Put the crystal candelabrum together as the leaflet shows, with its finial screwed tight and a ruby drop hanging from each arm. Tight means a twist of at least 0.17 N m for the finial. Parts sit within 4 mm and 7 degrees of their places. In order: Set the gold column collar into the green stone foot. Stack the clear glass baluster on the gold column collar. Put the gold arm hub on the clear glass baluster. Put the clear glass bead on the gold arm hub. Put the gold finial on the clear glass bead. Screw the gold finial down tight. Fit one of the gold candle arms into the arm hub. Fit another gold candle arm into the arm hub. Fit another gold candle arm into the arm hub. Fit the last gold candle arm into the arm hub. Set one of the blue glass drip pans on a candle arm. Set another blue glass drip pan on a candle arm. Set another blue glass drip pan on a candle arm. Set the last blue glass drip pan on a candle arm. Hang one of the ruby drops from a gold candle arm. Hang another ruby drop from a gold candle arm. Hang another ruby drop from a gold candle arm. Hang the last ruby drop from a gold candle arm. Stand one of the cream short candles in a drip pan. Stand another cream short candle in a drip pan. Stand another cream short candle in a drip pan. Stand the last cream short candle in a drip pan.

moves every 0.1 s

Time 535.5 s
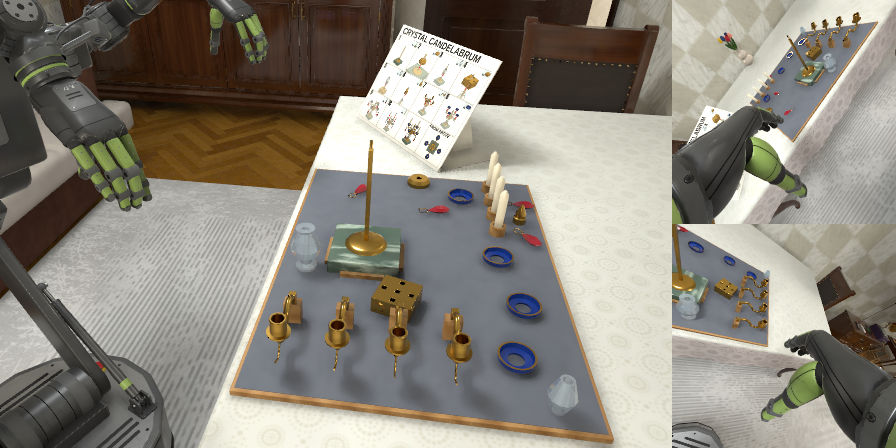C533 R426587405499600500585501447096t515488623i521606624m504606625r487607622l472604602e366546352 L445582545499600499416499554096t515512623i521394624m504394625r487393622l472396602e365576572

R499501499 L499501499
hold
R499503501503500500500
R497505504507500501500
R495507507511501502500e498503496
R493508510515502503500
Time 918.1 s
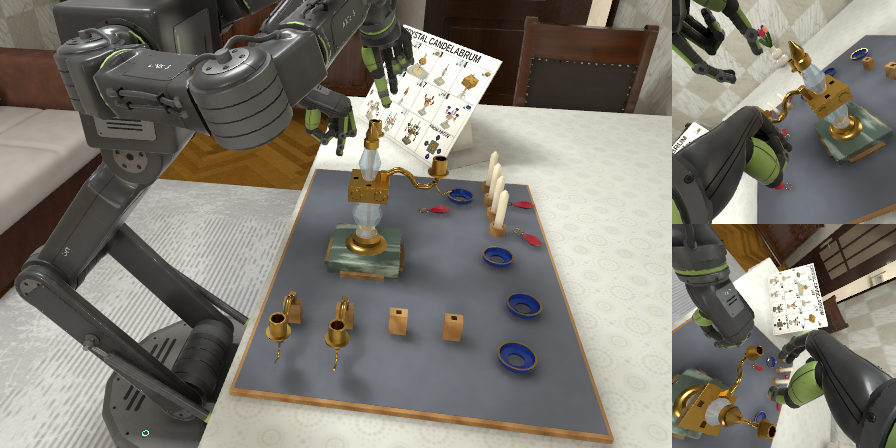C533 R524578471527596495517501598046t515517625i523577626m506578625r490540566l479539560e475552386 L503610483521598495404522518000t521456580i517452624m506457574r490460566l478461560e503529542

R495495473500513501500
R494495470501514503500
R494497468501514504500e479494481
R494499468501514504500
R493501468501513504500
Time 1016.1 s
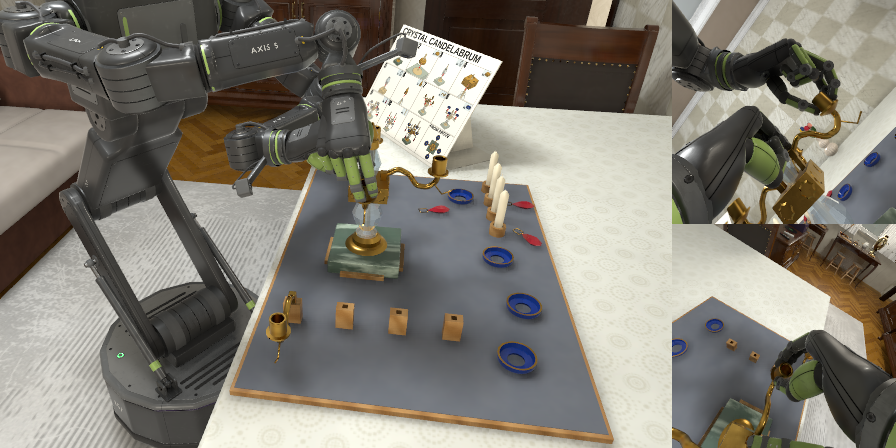C533 R512598424523597504492506401014t513534624i524559624m507565625r490543556l478542551e429562438 L514600448590543491462587533000t521456580i517451625m506457574r490460566l478461560e495604529

hold
R500500501 L499503501i501505498
R500499502499500500500
R500499502498500500500
R500499502498500501500
R499499501498500501500 Li501504498
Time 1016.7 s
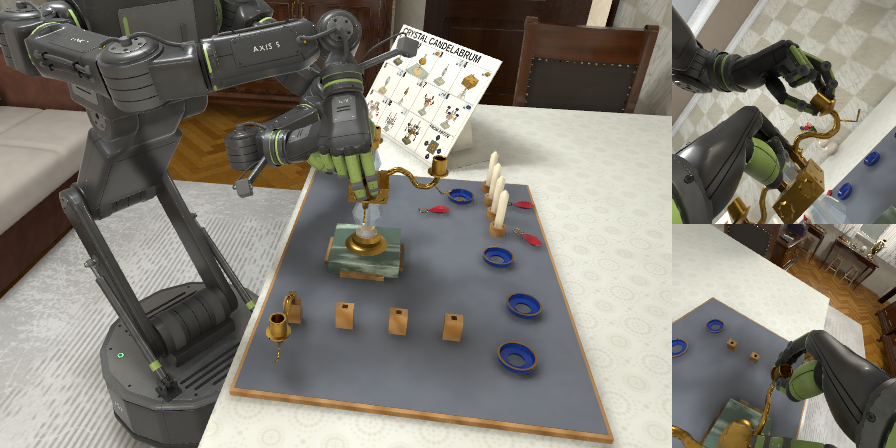C533 R513598425522598502492504400014t513533624i524559624m507565625r490543556l478542551e429562438 L514600448590543492462586533000t521456580i518455624m506457574r490460566l478461560e495605529

L499502501
hold
R498500501 L499503501i500503499
R498501501
L499504501i500501500
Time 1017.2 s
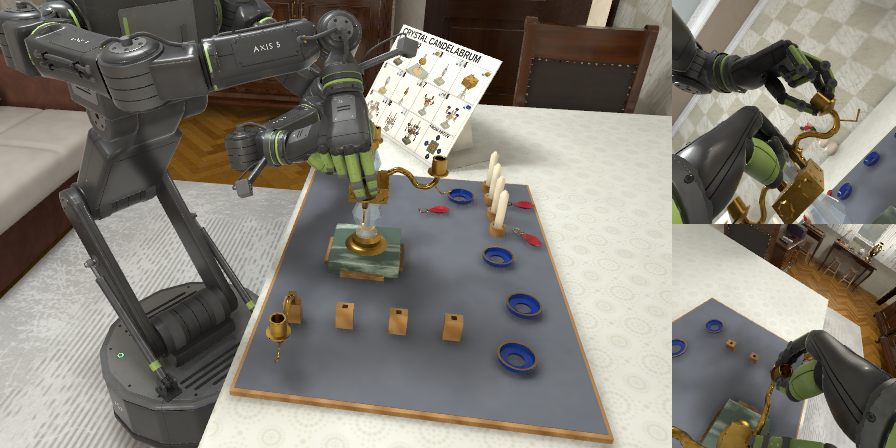C533 R513598425522598501492503400014t513533624i524559624m507565625r490543556l478542551e429562438 L514600448590543491462586533000t521456580i517454624m506457574r490460566l478461560e495605529

R499502501 L499504501i499500500
L500504501
R499502501499500500500
Li500502499
hold
hold
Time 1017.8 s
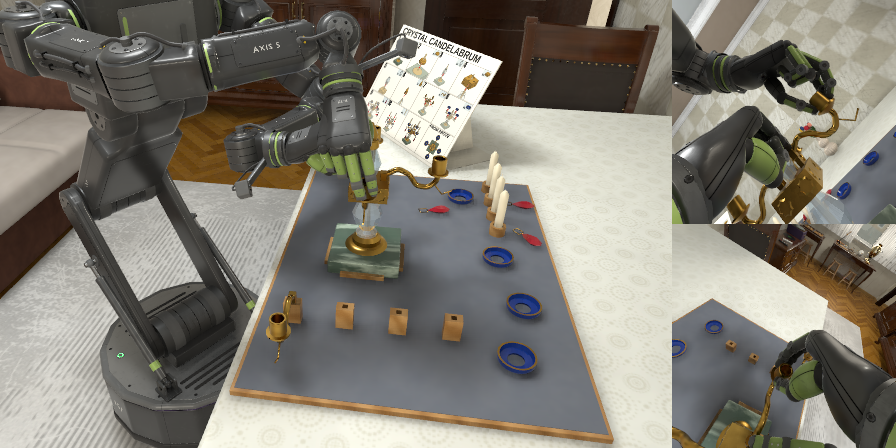C533 R513598425522598501492502400014t513533624i524559624m507565625r490543556l478542551e429562438 L514601448590543491462587533000t521456580i517452624m506457574r490460566l478461560e495605529

Rt502515496i499494498m499491497 Li500501500
Rt501500500i500499500m500499500
Rt500498500i500502500m500502500
Rt500496500i500504500m500504500
Rt500493500i500507500m500507500r500499502l500499501 Li500502499
Rt501493500i500508500m500507500r500497503l500500503
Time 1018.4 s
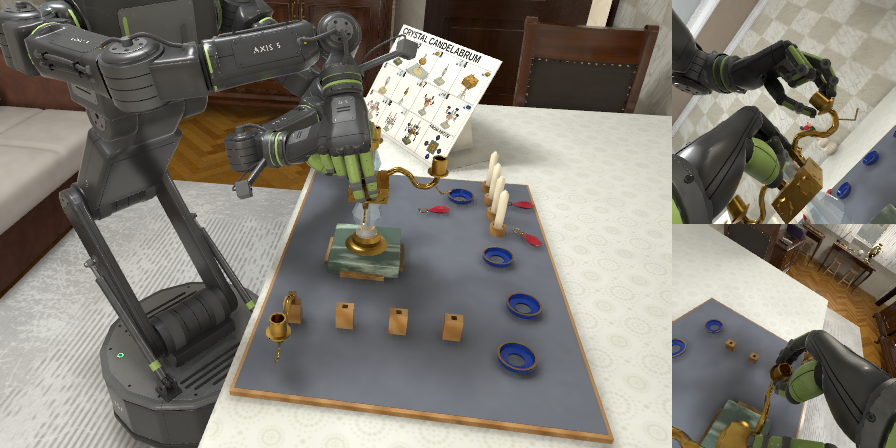C533 R513599425522598501492502400027t513526624i524565625m507571625r490542557l478541552e429562438 L514601448590543491462586533000t521456580i517452625m506457574r490460566l478461560e495605529

Rt501496500m500503500r500498506l500499503
Rt501499500m500497500r500499504l501498506 Li500501500
Rt501493500i500507500m500503500 L500503500
Rr500500502l500500503
Rr500500502l500500502 Li500503499
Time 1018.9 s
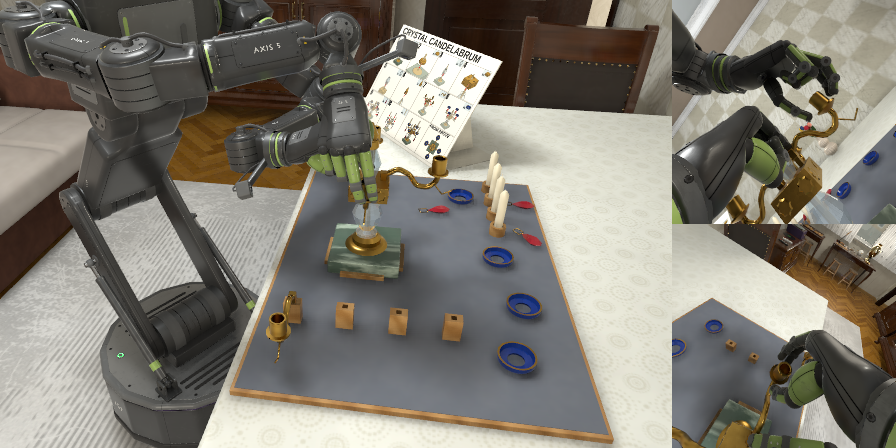C533 R513599425522598501492502400042t515518624i524575625m507575625r490540562l478540558e429562438 L514601448590543491462586533000t521456580i517451625m506457574r490460566l478461560e495605529

Rr500500502
Rr500500502
Rr500500502
R499499501r500500502 Li500504498
R499497500
R499494500 L499503500
R499492500 L499504500i500501500
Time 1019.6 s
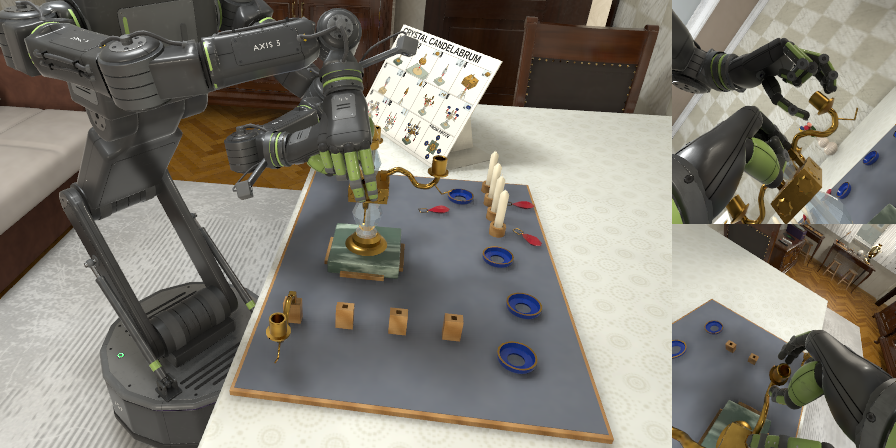C533 R513597425522598501492502400044t515517624i524576625m507576625r490540566l478539559e429562438 L514601448590543492462586533000t521456580i517450625m506457574r490460566l478461560e495605529

R499490500 L499505500i499500500
R499489499 L499506500i501507498
R499489498 L499506500i501509497
R499489498 L500507499
R498491498 L500508499i502510496
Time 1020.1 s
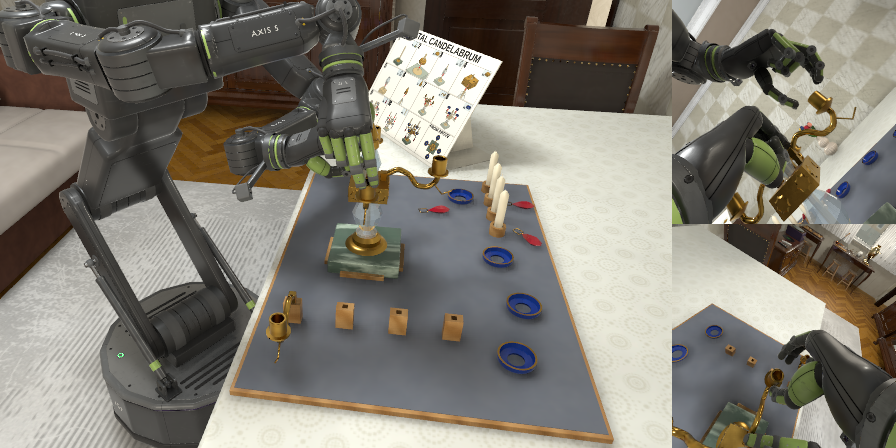C533 R512591424522598501492502400044t515517624i524576625m507576625r490540566l478539559e429558439 L514602448590542491462587532000t521456580i516448626m506457574r490460566l478461560e494606529

R498494498 L500509500
R499497498 L500509500i502510496
L500510500i502512496
L500510499i502514495
R499501500 L500510499i503516495
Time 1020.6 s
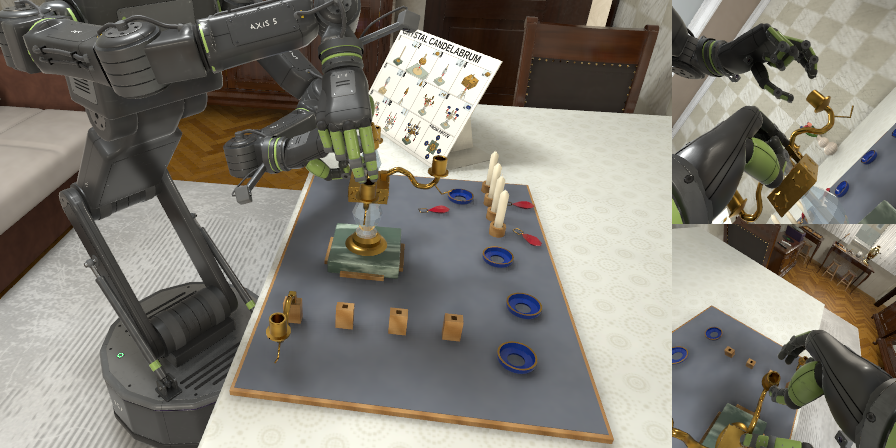C533 R512589423522598501492502400044t515517624i524576625m507576625r490540566l478539559e429557439 L514603448590542491463587532000t521456580i516443627m506457574r490460566l478461560e494606529

L501510499i503518494
Li503519494
hold
Li504521493
hold
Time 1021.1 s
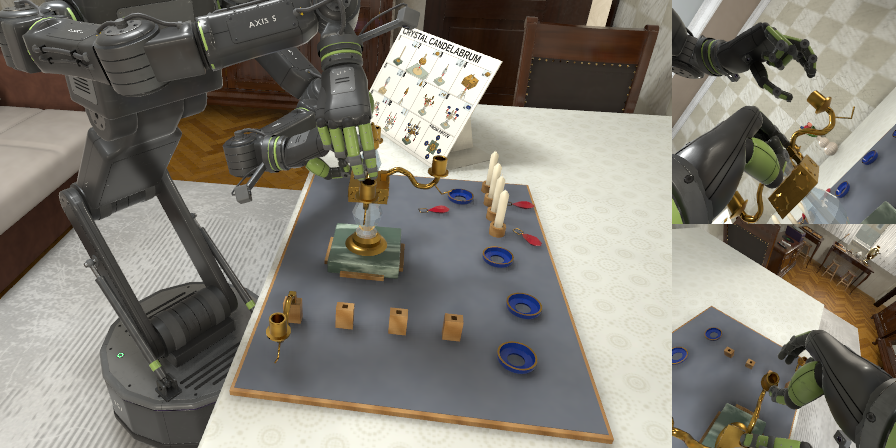C533 R512587423522598500492502400044t515517624i524576625m507576625r490540566l478539559e429556439 L514602448590542491463587532000t521456580i517447626m506457574r490460566l478461560e494606529

L500514500i503521492
hold
Li501515494
Li500505498
Li501505498
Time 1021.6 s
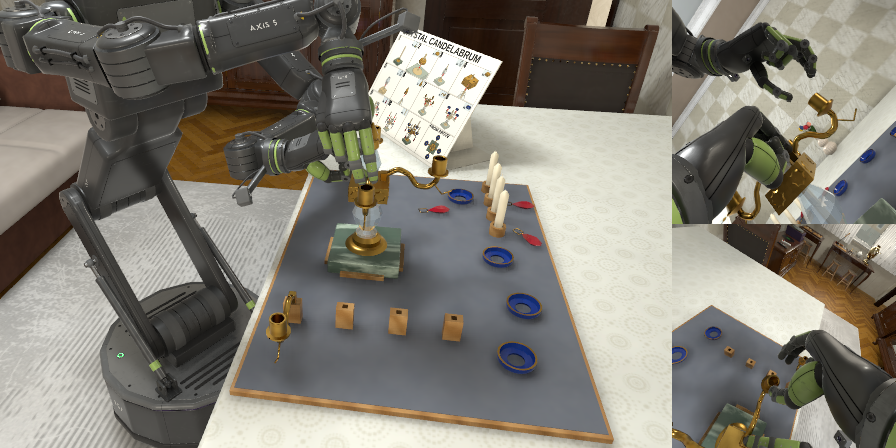C533 R512589423522598501492502400044t515517624i524576625m507576625r490540566l478539559e429558439 L514604448590542491462587532000t521456580i518455624m506457574r490460566l478461560e494607529

Li501507497
L500506500i501507497
L499506501i501507497
Li501507497
L500506501
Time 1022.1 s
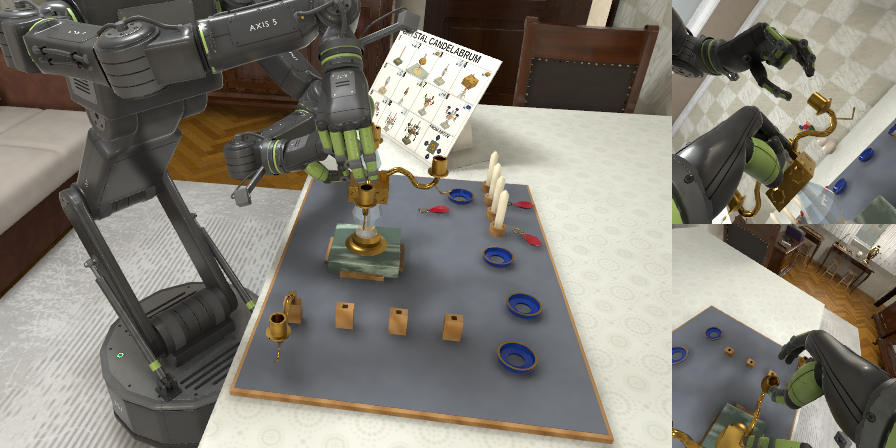C533 R512589423522598501492502400044t515517624i524576625m507576625r490540566l478539559e429557439 L513605449590543491462587533000t521456580i517452625m506457574r490460566l478461560e494607529

hold
L500506501
Li502510496
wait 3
L500506501i501511496
L500507501
L501507501
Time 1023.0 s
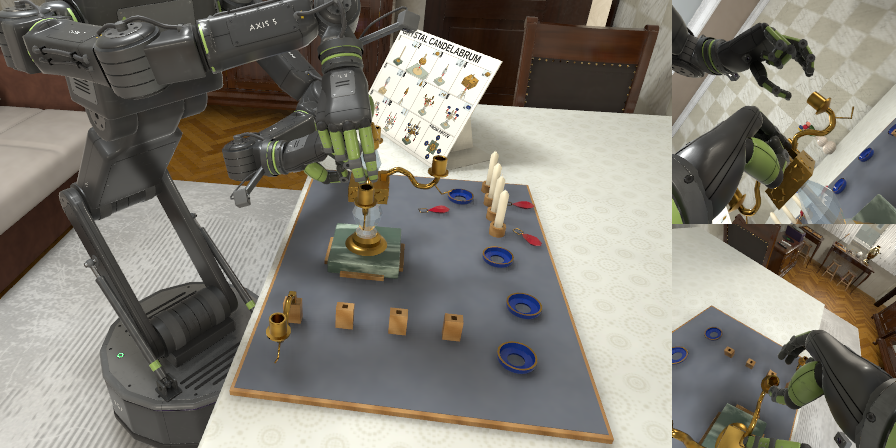C533 R512589423522598501492502400044t515517624i524576625m507576625r490540566l478539559e429557439 L513605449590542491462587533000t521456580i517450625m506457574r490460566l478461560e493607529

L501508501i502512495
Li502513495
L501508501
Li503515494
hold
Li503515494
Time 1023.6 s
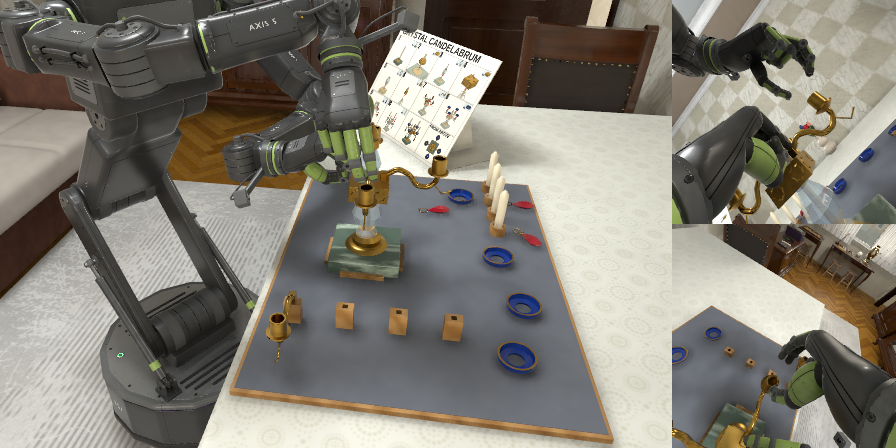C533 R512589423522598501492502400044t515517624i524576625m507576625r490540566l478539559e429557439 L513605449590542491463587532000t521456580i519450626m506457574r490460566l478461560e493607529

hold
Li501516493
Li503516493
Li503517493
R499500498500498500500e498492498 L499506500
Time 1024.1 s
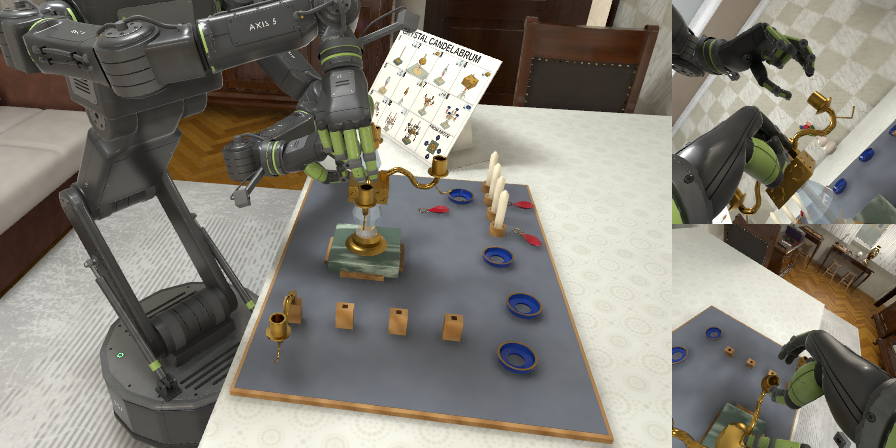C533 R512589423522598501492502400044t515517624i524576625m507576625r490540566l478539559e429557439 L513605449590542491463587532000t521456580i517450625m506457574r490460566l478461560e493607529

R498499495500496500500 L497503500
R496497491499492500500 L493497502502501501500e497503501
R493496489498488500500 L487489503502503502500
R489495486497485500500 L483482504501505502500i503513494
R487495485497484500500 L481478505501507502500i500501500
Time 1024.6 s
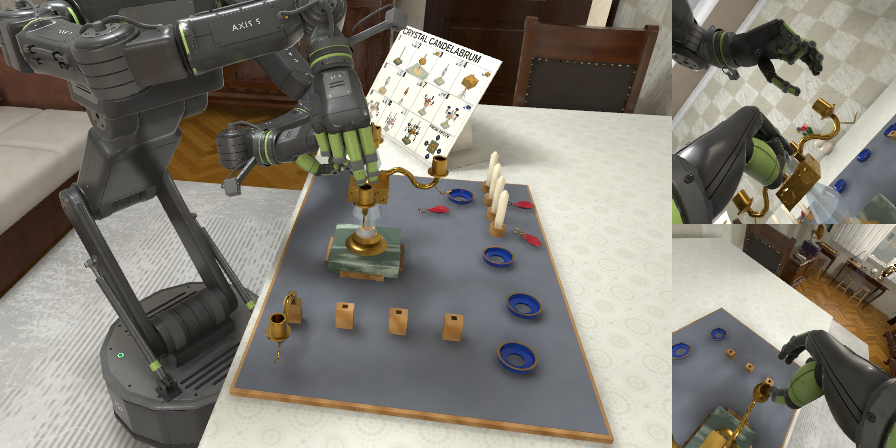C533 R510587418521598502510500400044t515517624i524576625m507576625r490540566l478539559e422556431 L508601449589545488462585536000t521457581i519460622m506457574r490460566l478461560e493608530

R485497486498483500500 L481480507501510503500i499497501
R485499488498482500500 L483482509502512504500i499496502
R483501490498482500500 L487486510502513505500i499496502e509499513
R481503492497483500500 L490488511502513505500i499496502e506504516
R479504493497483500500 L493491513502513505500
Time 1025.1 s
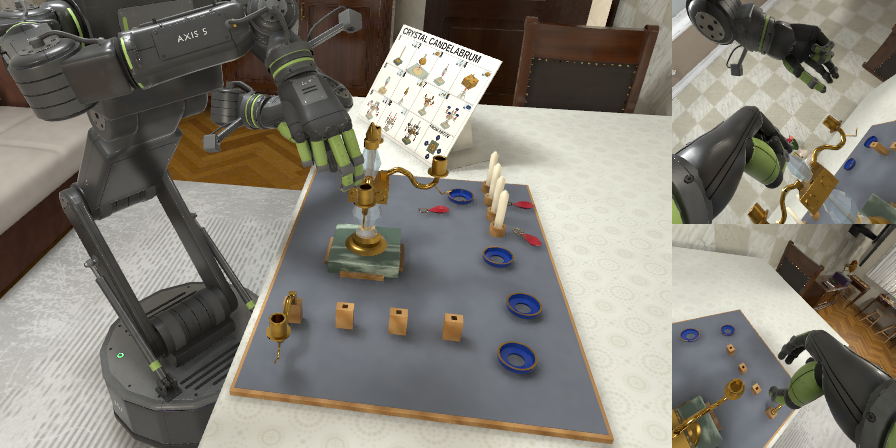C533 R501586411520598504541495409044t515517624i524576625m507576625r490540566l478539559e407559419 L500592453580552472464581547000t521456580i517454624m506457574r490460566l478461560e497608537

R479504494497482500500t500501500 L496492514502514505500
R480504494498482501500 L498494514502514505500
R481505494498483501500 L498494515502514505500
R480506494497483500500 L498494515502515505500
R479506494497482500500 L498493514503515505500
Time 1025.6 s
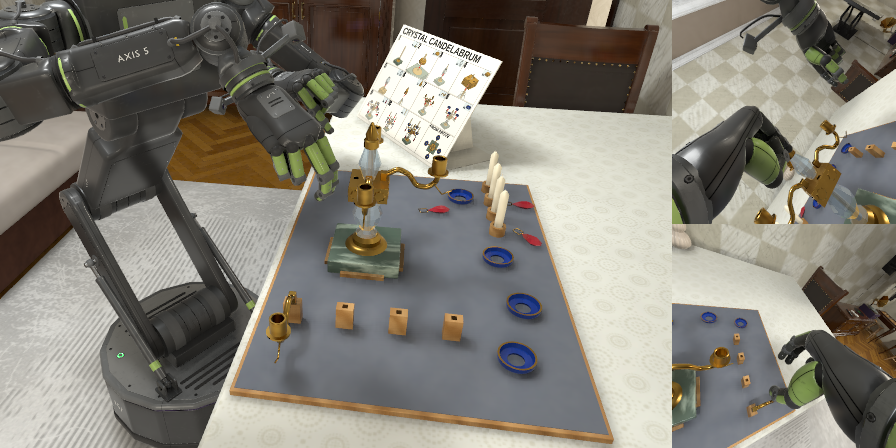C533 R491589407518598505568491427044t515518624i524576625m507576625r490540566l478539559e391563412 L498588460565561454471575559000t521456580i517454624m506457574r490460566l478461560e505606552

R479505494498482500500 L499493514503514506500
R479505493498483500500 L499493515502514506500
R480506493498483500500e475499495 L499494515502514505500
R481506494497483501500t500501500 L500495515502515505500
R480505494497483501500t500501500 L503495515502515506500
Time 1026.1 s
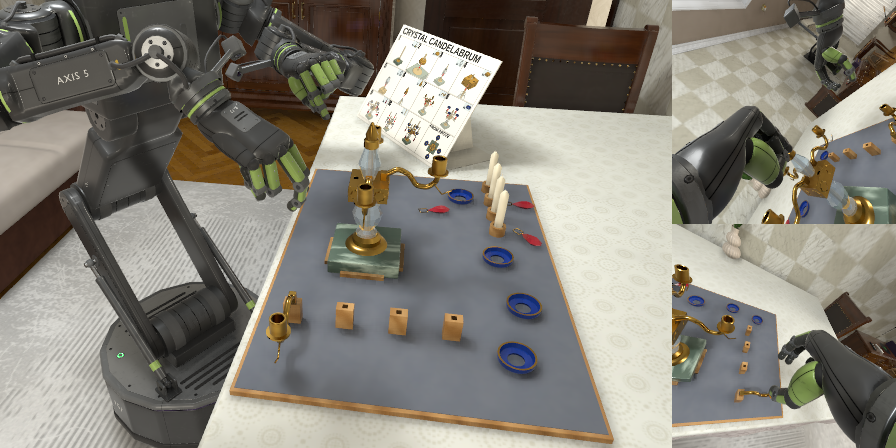C533 R480591403515599505588489454043t515518624i524576625m507576625r490540566l478539559e376565409 L497584467545569443482570569000t521456580i517454624m506457574r490460566l478461560e511599570

R479505494498482500500t500500501 L505496515503514506500
R479505493498482500500t500499500 L506498516503514505500
R479506493497482500500i500500501 L508499516502515505500
R479505494497482500500 L510500517502515506500
R480505494497483501500 L511500518503515506500
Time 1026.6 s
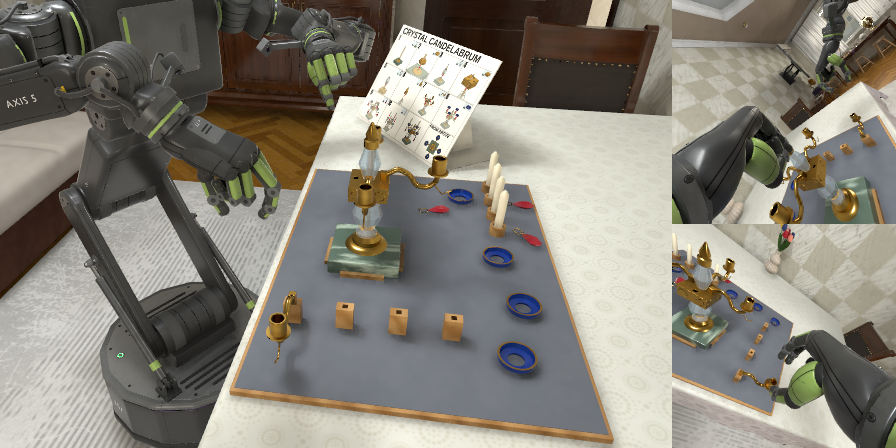C533 R469594400513599505598487486044t515517624i524576626m507576625r490540566l478539559e365568408 L500583474521575438495565576000t521456580i517454624m506457574r490460566l478461560e513585593

R480505494498483501500 L511500517503515506500
R480505495498483501500t500501500i500499500 L511499516502514506500e496463526
R481505495497483500500m500499500 L510499514502512505500
R482505494497484500500 L509498512501510504500
R482505494498485501500 L506499509501508504500
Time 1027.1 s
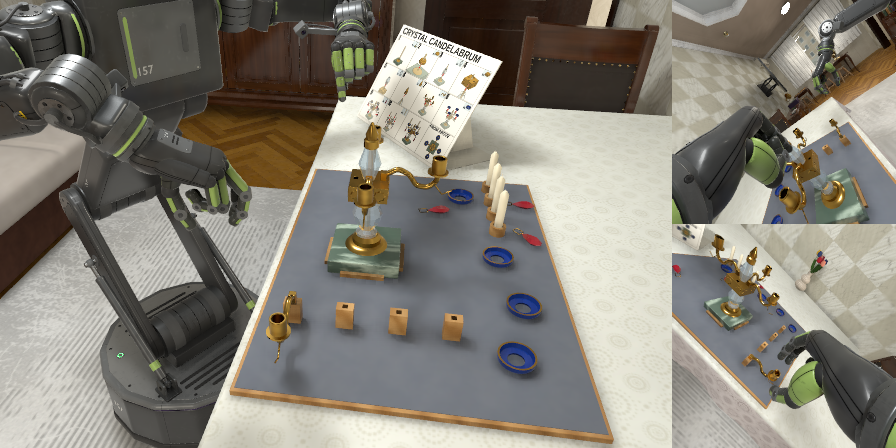C533 R459596397511599504598488517043t515518624i524575626m507575625r490540566l478539559e360570409 L506582482500579438507561579000t521456580i517454624m506457574r490460566l478461560e510570606

R483505494498486501500 L503500506501506503500
R487504496498489500500 L500501503
R491502498499493500500
R495501499
R497501500500499500500
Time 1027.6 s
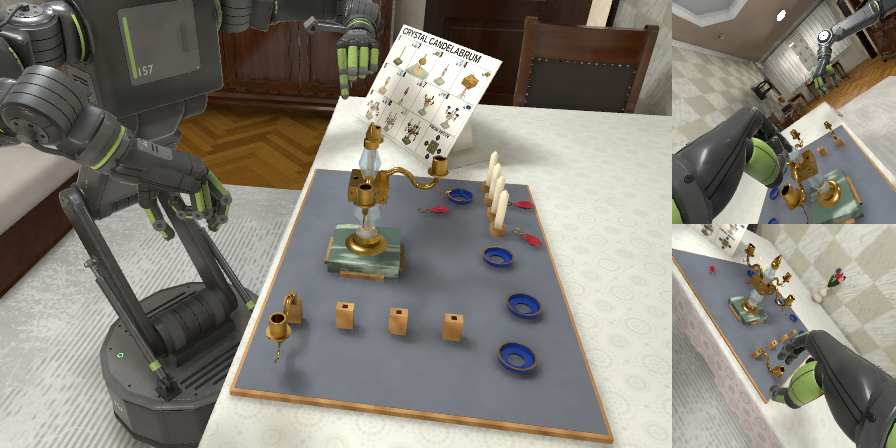C533 R453597395510599503593489534042t515518624i524575626m507575625r490540566l478539559e359571409 L506582484494579439510561579000t521456580i517454624m506457574r490460566l478461560e510570607

hold
hold
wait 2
B500499502
B500492510
B500480524
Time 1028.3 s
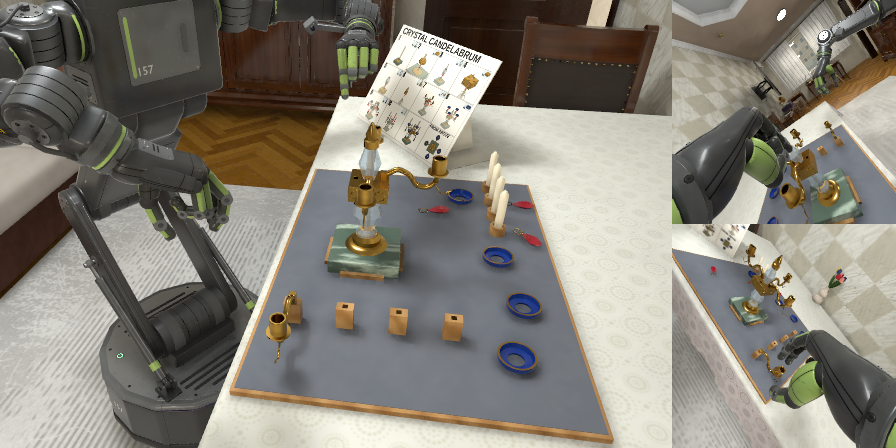C533 R454597395510599503593490535042t515518624i524575626m507575625r490540566l478539559e359571408 L507582485495579439509561579000t521456580i517454624m506457574r490460566l478461560e508570607

B500468540
B501457553
R497502497500500500500 B502449562
B502444569
B502443572
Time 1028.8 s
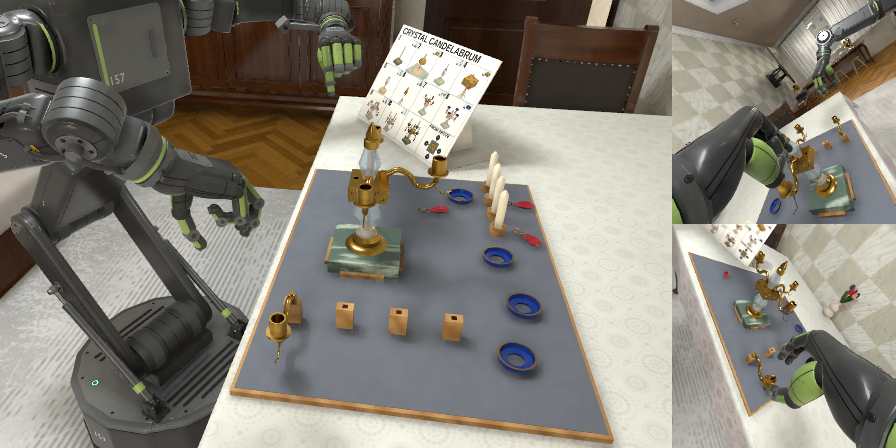C533 R466597390509599505584490553042t515518624i524575626m507575625r490540566l478539559e371571384 L499582488507579440493561579000t521456580i517454624m506457574r490460566l478461560e478570609

B503443571
B503447566
B502454558
B501463547
B500473533
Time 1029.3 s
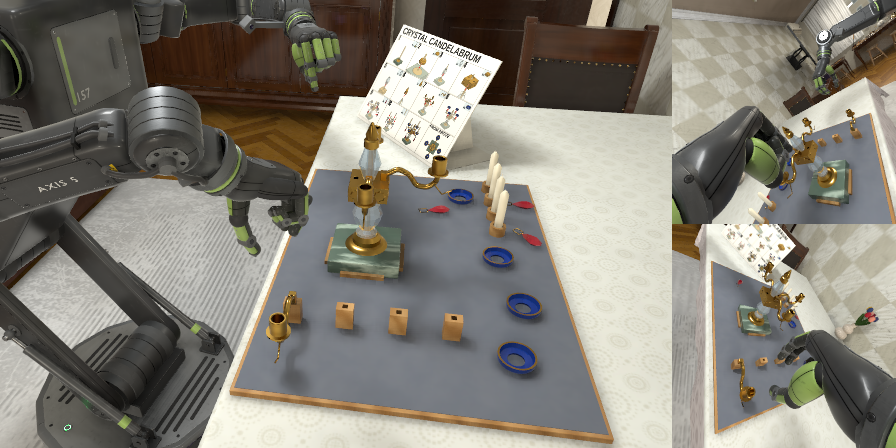C533 R482598388507599507569490571042t515518624i524575626m507575625r490540566l478539559e391571362 L491582491521580443475561576000t521456580i517454624m506457574r490460566l478461560e442570605

B500485518
hold
hold
hold
hold
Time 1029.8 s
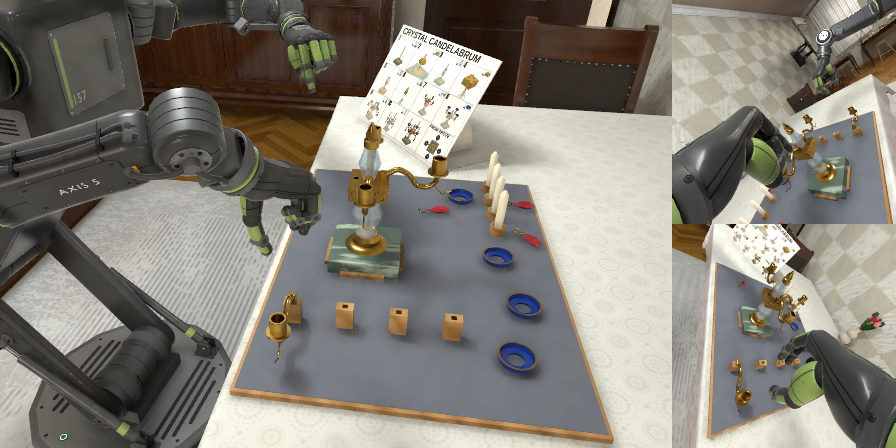C533 R485597390507599507567490574042t515518624i524575626m507575625r490540566l478539559e394571359 L491582493523579443472561574000t521456580i517454624m506457574r490460566l478461560e437570604

hold
R498501498
hold
hold
hold
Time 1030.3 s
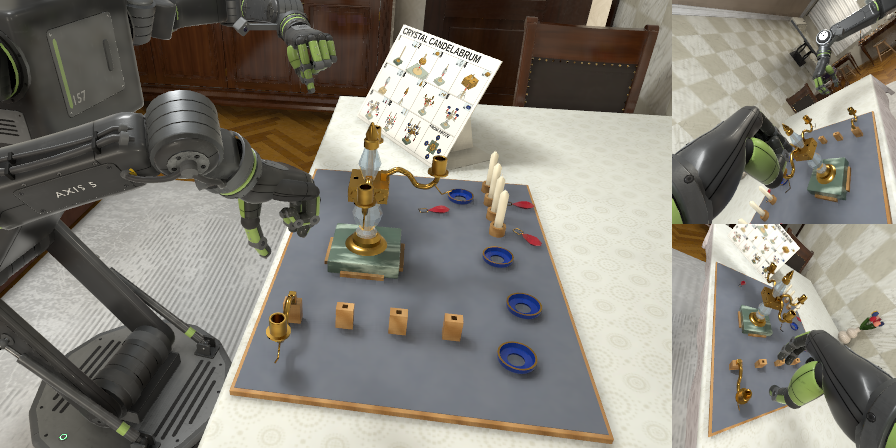C533 R484597389507599507567490573042t515518624i524575626m507575625r490540566l478539559e394571359 L490582492523579443473561575000t521456580i517454624m506457574r490460566l478461560e437570603

R499503500500499500500
R498506498500497500500
R498510498501494500500
R497514498501491499500
R497517497501488499500
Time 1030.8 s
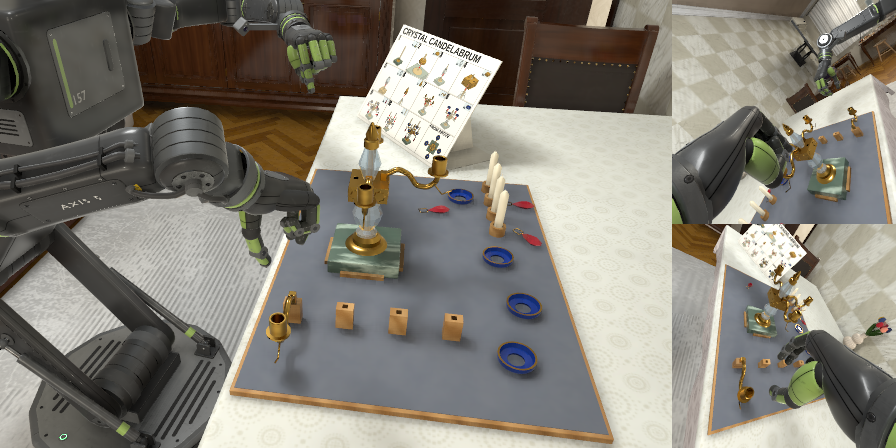C533 R484601388507599509561489579042t515518624i524575626m507575625r490540566l478539559e394573359 L490582493523579443473561574000t521456580i517454624m506457574r490460566l478461560e437570603

R497518496501487499500
R498519496501487499500
R498520496501487500500
R498520496502486500500
R497520497502486499500
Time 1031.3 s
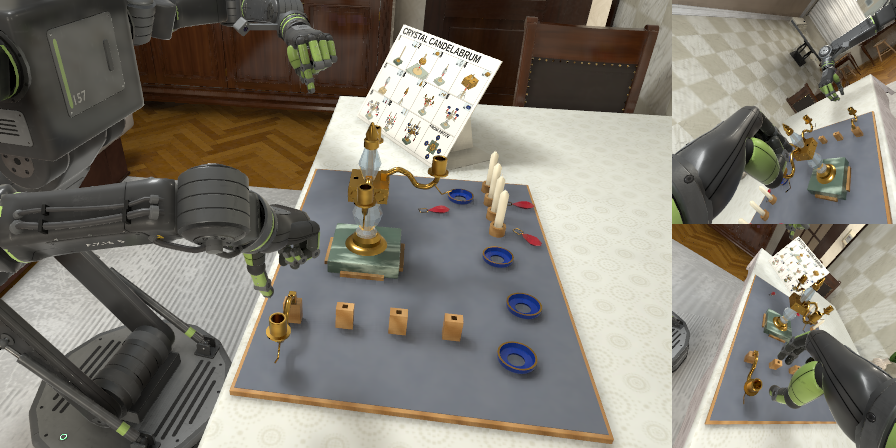C533 R483611386505599513539486591042t515518624i524575626m507575625r490540566l478539559e400578362 L490582493523579443473561574000t521456580i517454624m506457574r490460566l478461560e437570603

R497519497501487499500
R497518496501487500500
R498517497501488500500
R498516498501490499500
R498512498500493500500
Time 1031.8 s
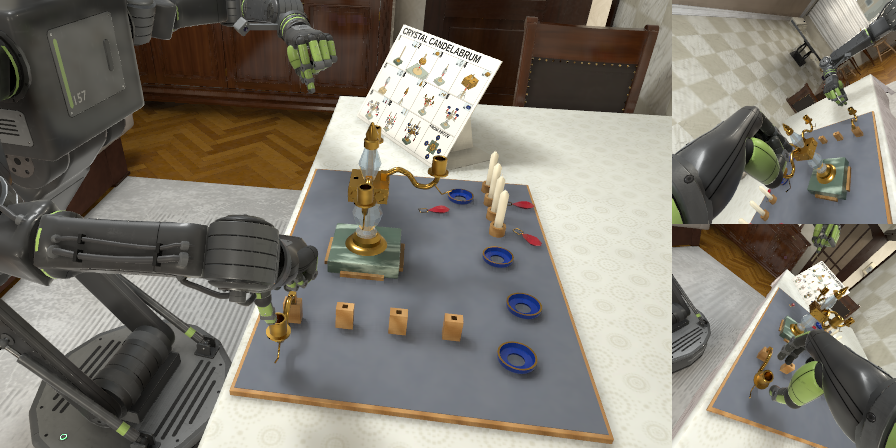C533 R482620385503599517517483597042t515518624i524575626m507575625r490540566l478539559e407581367 L490582493523579443473561574000t521456580i517454624m506457574r490460566l478461560e437570604

R498507498500496500500
R499503499
R499502500500499500500
hold
hold
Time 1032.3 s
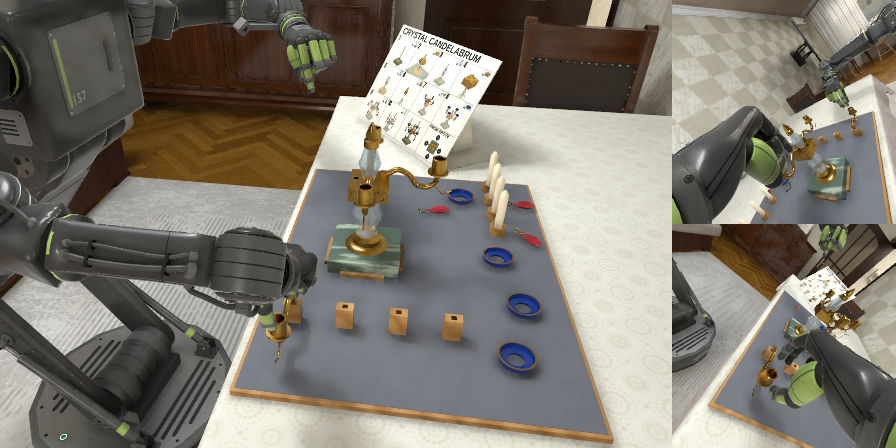C533 R482622384503598517513483598042t515518624i524575626m507575625r490540566l478539559e409581368 L490582493523579443473561574000t521456580i517454624m506457574r490460566l478461560e437570604

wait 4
R500500500
hold
hold
hold
R498502500
R498503501t500501500
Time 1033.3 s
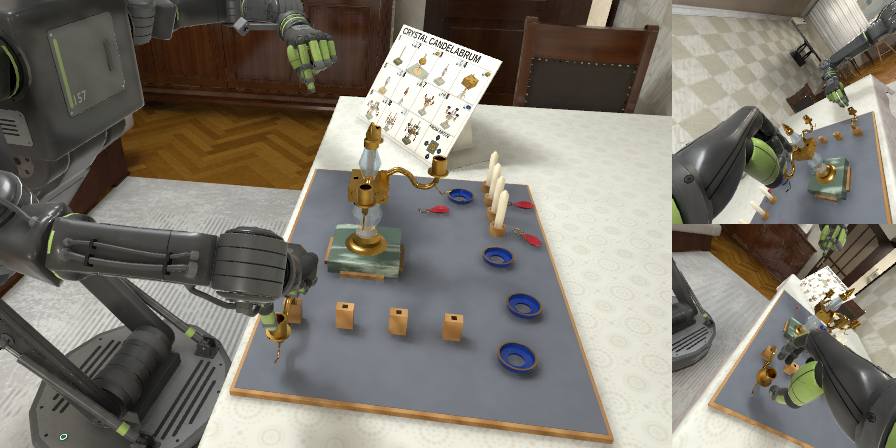C533 R482622384502599517513483598042t515518624i524575626m507575625r490540566l478539559e409581369 L490582493523579443473561574000t521456580i517454624m506457574r490460566l478461560e437570604

R499505502
R499507503i500499500
R499509503t500501500m500499500
R499510502i500498500m499500500
R499510502t500505499i499496499m500498499r500500499
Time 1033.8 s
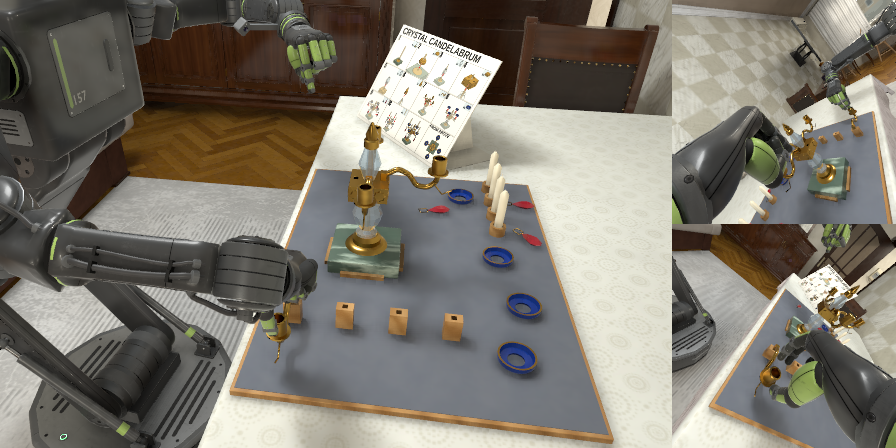C533 R482626385502599517513483598040t515519624i524574626m506575625r490540566l478539559e408583369 L490582493523579443473561574000t521456580i517454624m506457574r490460566l478461560e437570604

R499510502t499500500i500499500m500501500r500500501
R500510502t500504500i500498500m500498500r500500499
R500511502t500500501i500501500r500500501e501498500
R499510503t500504500i500498500r500500499
R499508502t500499500i500501500r500500501
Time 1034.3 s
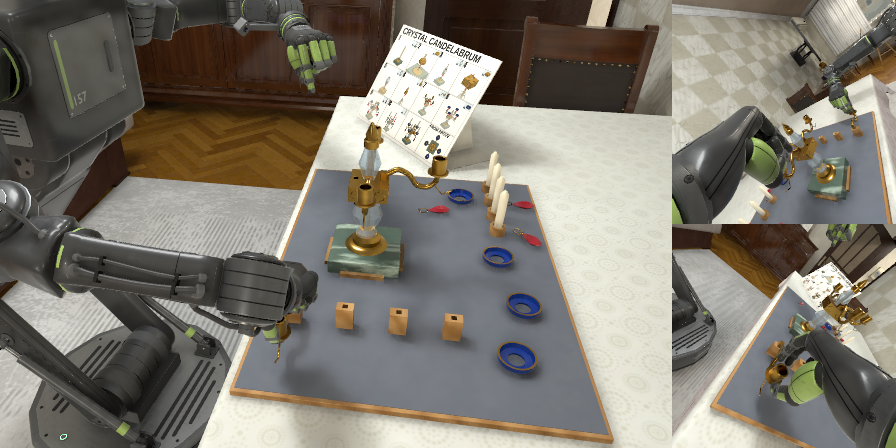C533 R482631386502599517513483598035t515523625i524572625m506573625r490540566l478539559e408585369 L490582493523579444473561574000t521456580i517454624m506457574r490460566l478461560e437571604

R500505501m500500501
R500504500
Rt500499500
hold
hold
Rt500505500i500495500m500494500
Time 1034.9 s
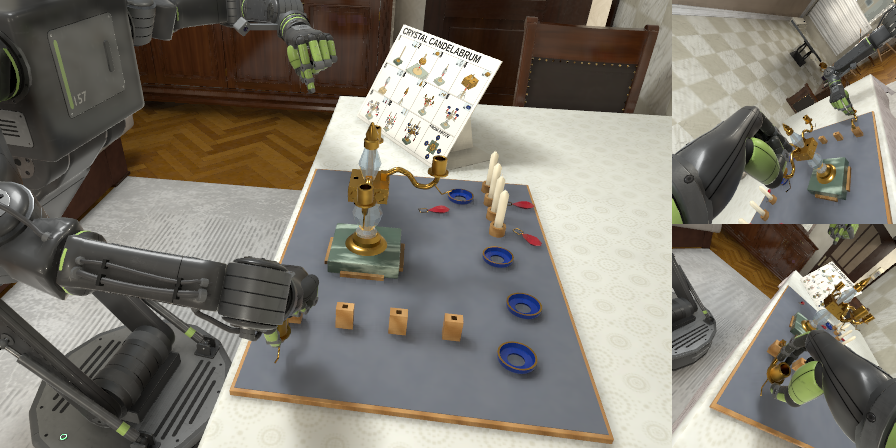C533 R482633387503599517513483598036t515522624i524572625m506572626r490540567l478539559e409585370 L490582493523579443473561574000t521456580i517454624m506457574r490460566l478461560e437571604

hold
Rt500505500i500495500m500494500
Rt500499500i500495500m500494500
Ri500495500m500494500
Ri500494500m500494500
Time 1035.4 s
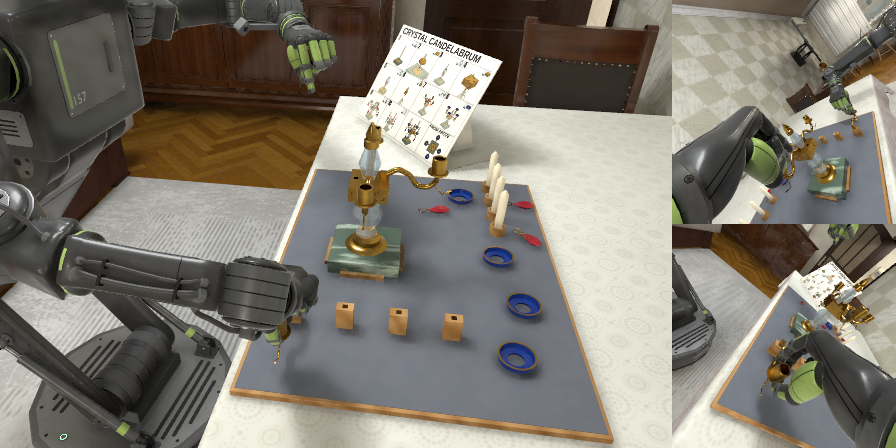C533 R482633387503599517513483598024t515524624i524564626m506562626r490540567l478539559e409585370 L490582493523579443473561574000t521456580i517454624m506457574r490460566l478461560e437571603

Ri500499500m500494500
Rm500496500
Rt501513497i499493498m500494497r500500498l501500499
Rt502523493i498487496m499490494r500500497l501500497
Rt502520494i498489496r500500497
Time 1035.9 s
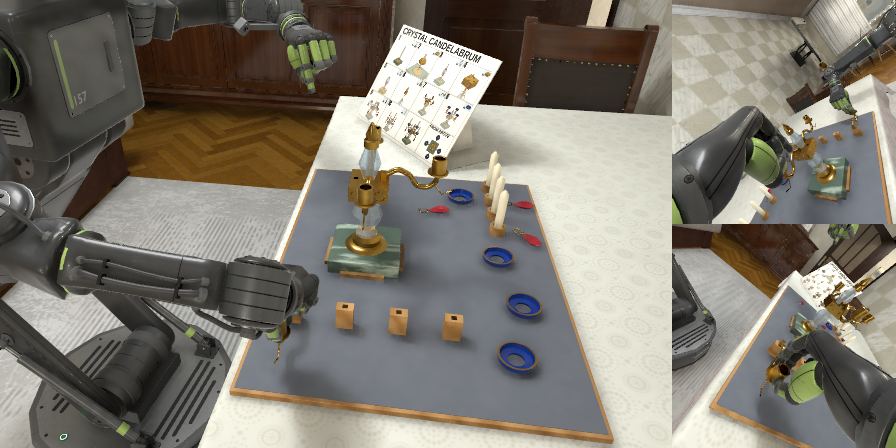C533 R482633387502599517513483598016t515529623i524562625m506557625r490540564l479539557e409585370 L490582493523579443473561574000t521456580i517454624m506457574r490460566l478461560e437571604

Rt502520494i498488496m499491495r500500497l501500497
Rt502521493i498487495r500500497
Rr500500497l500500498
Ri497486495m500491495r500500497l500500498
Rt502522492l500500498
Rt502523492i497485495m500490495r500501497l500501498
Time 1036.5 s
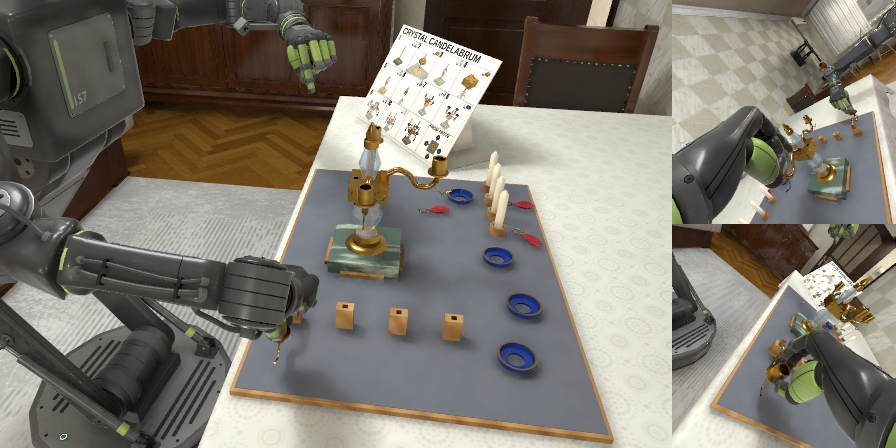C533 R482633387502599517513483598015t515530623i523562625m505557624r490540559l479540553e409585370 L490582493523579443473561574000t521456580i517454624m506457574r490460566l478461560e437571604

hold
Rt502524491i498484494l500501499
Rr500501499l500501499
Rt503525491i498483494
Rt503526490m500489494r500501499l500501499
Ri497483493r499501499
Rt503527489i496483493r499501499
Rr500501499
Rt503524491i496485494m501490495
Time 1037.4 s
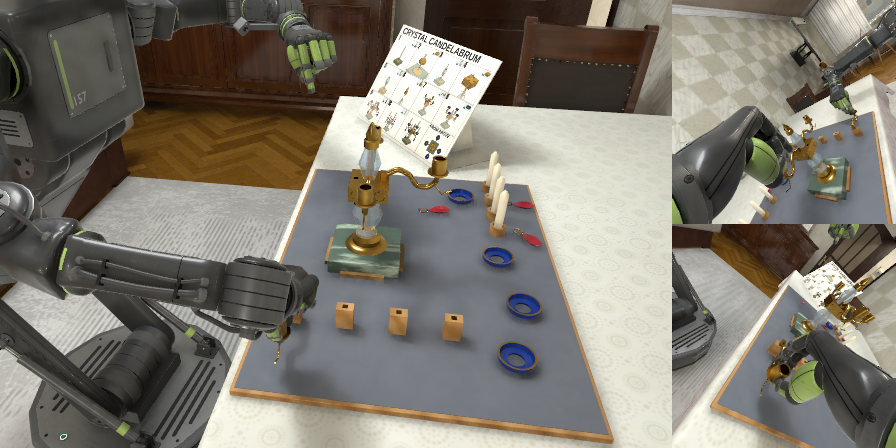C533 R482633387502599517513483598014t515530623i525561625m505557624r490543556l478542551e409585370 L490582493523579443473561574000t521456580i517454624m506457574r490460566l478461560e437571604

Rt502519494i497487496m501492497
Ri497487495
hold
Rt502520493i497485494
hold
Rt502521492m500491495
Rt502522492
Rt502523492i497485494
Ri497484494
Rt502524491
Rt502525490i496483493m499490495
R499500500503500499500
R499500500504500499500t503526490m500489495
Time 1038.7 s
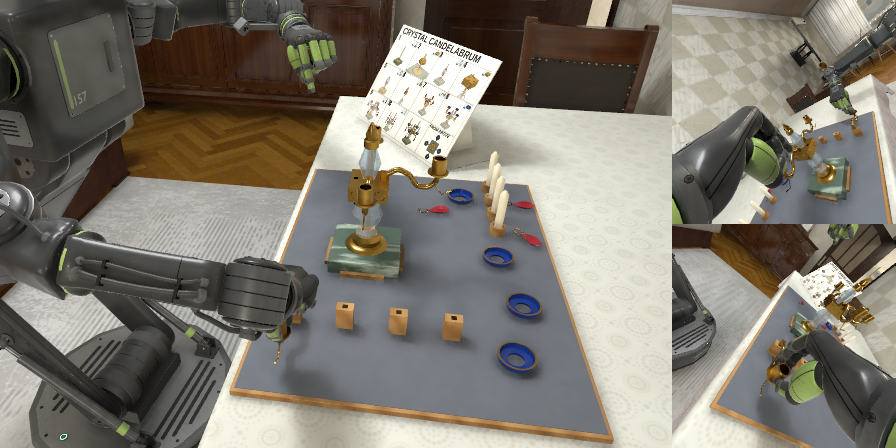C533 R482633387503598518513482597015t514530623i524562625m505557625r490543556l478542551e409585370 L490582493523579443473561574000t521456580i517454624m506457574r490460566l478461560e437571604

R499500500504500499500i497482493
R499500500504500499500t503527489
R499499500t503528489i497481492m499488494
R499498500502500500500
R499497500
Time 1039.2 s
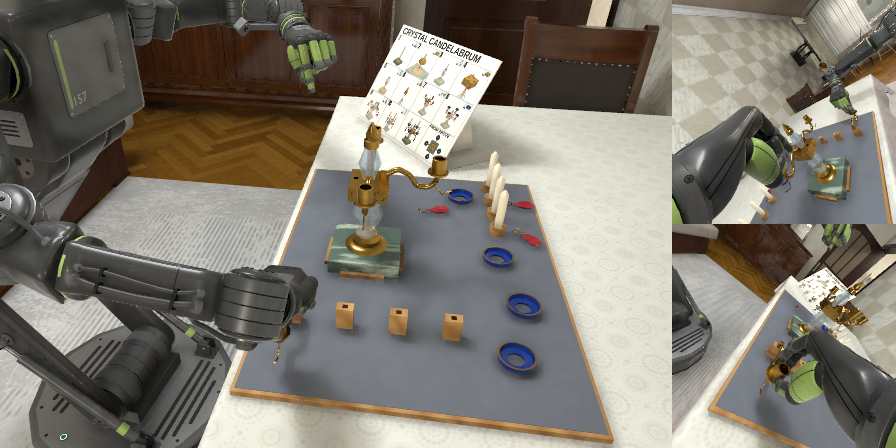C533 R482633386504597522513478597015t515530623i524562626m506558625r490543556l478542551e409586370 L490582492523579443473561574000t521456580i517454624m506457574r490460566l478461560e437571604

R499497500
hold
hold
hold
R498499501
R498499501502500500500
